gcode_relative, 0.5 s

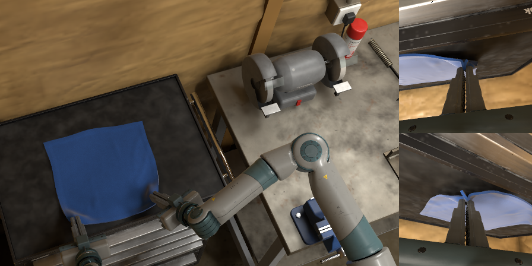R 600 207 1013, 67 25 -70, -34 94 0, 3. L 605 451 1012, 84 -4 -55, 5 100 0, 3. Camera -18 534 2753, 39 -27 -88, -38 -92 12

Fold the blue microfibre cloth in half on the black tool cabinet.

T1 G91 G1 X48.8 Y1.3 Z55.4 A-0.9 B2.2 C4.2 S3.4
T2 G91 G1 X56.0 Y5.0 Z55.6 A0.6 B3.9 C-9.0 S0.0
